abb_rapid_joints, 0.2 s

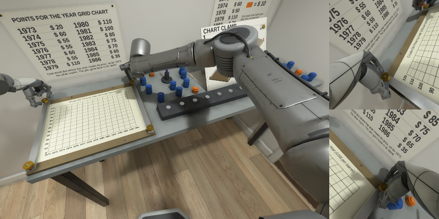R joints 92 23 -96 74 68 -42 56, 777 90 808, 0 0 -100, 87 49 0, 19, tips 16 26 122, 17 75 124, 7 47 80, -11 44 71. L joints 80 86 -100 98 91 -27 14, 676 490 809, 0 0 -100, -96 30 0, 19, tips 16 -26 122, 17 -75 123, 7 -47 80, -11 -44 71. Torso joints 576. Base. Camera 135 -7 1274, 67 -8 -74, -12 -99 0
T_ROB_R: MoveAbsJ [91.8,23.2,-96.3,73.8,67.9,-42.1,55.7], vmax, fine, tool0;
T_ROB_R: g_MoveTo 18.8;
T_ROB_R: Set_thumb [15.7,26.1,122.3];
T_ROB_R: Set_index [17.2,75.3,123.8];
T_ROB_R: Set_middle [7.0,46.8,79.7];
T_ROB_R: Set_ring [-10.7,43.8,70.9];
T_ROB_L: MoveAbsJ [79.8,85.5,-99.6,97.6,90.5,-27.1,14.1], vmax, fine, tool0;
T_ROB_L: g_MoveTo 18.8;
T_ROB_L: Set_thumb [15.7,-26.0,122.1];
T_ROB_L: Set_index [17.2,-75.4,123.2];
T_ROB_L: Set_middle [7.1,-46.7,79.8];
T_ROB_L: Set_ring [-10.7,-43.5,71.1];
Set_torso [576.0];
Set_base [0.0,0.0,0.0];

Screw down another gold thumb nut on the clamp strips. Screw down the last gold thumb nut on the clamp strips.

T_ROB_R: MoveAbsJ [91.6,23.4,-96.1,73.8,68.1,-41.9,55.2], vmax, fine, tool0;
T_ROB_R: g_MoveTo 18.7;
T_ROB_R: Set_thumb [15.8,26.3,122.3];
T_ROB_R: Set_index [17.1,75.3,123.8];
T_ROB_R: Set_middle [7.0,46.8,79.3];
T_ROB_R: Set_ring [-10.7,43.9,71.1];
T_ROB_L: MoveAbsJ [79.6,85.4,-99.6,97.3,90.5,-26.8,14.1], vmax, fine, tool0;
T_ROB_L: g_MoveTo 18.6;
T_ROB_L: Set_thumb [15.7,-25.6,122.3];
T_ROB_L: Set_index [17.0,-74.8,123.1];
T_ROB_L: Set_middle [7.1,-46.7,79.9];
T_ROB_L: Set_ring [-10.8,-43.2,70.4];
Set_base [-0.1,0.0,0.0];
